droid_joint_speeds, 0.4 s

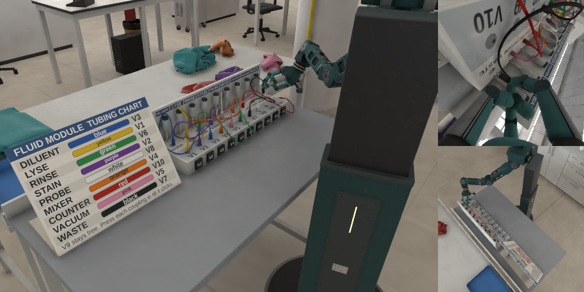R joints -33 44 56 28 -100 -85, 418 441 986, -51 77 -39, -20 33 92, 11, tips 0 26 102, 7 4 149, -7 4 149. Torso joints 716. Base. Camera -1025 65 1625, 78 32 -54, 38 -92 0

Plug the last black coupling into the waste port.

[0.00, 0.07, -0.31, 0.09, 0.17, -0.05, 1.00, 0.000, 0.000, 0.000, 0.000, 0.000, 0.000, 0.000, 0.000, 0.000, 0.000, 0.000, 0.000, 0.000]
